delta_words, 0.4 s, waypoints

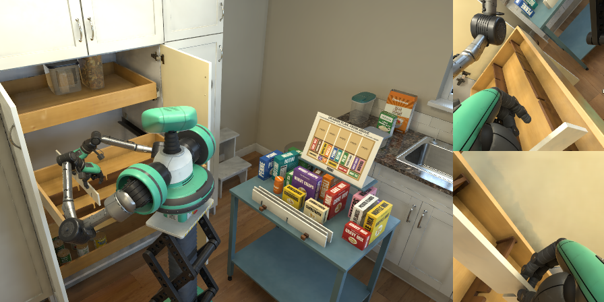R -734 1077 1585, -26 93 26, -76 -3 -65, 3, tips 14 38 124, 24 55 125, 6 56 125, -10 43 56, -22 42 51. L -589 1040 1429, -14 98 16, -74 0 -67, 29, tips 15 -16 124, 16 -77 125, 6 -43 74, -10 -40 66, -22 -39 60. Base. Camera 2153, 2 50 86, 100 -4 0

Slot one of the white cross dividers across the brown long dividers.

R left 8 down 18 away 11 tipnear 1 tipright 1 close 3t502516494i498492497m499492496r500499500l501500500 L left 9 down 42 away 7 tipaway 0 close 1t500500500i500501500m500500500r500500499l500500500 B500500500
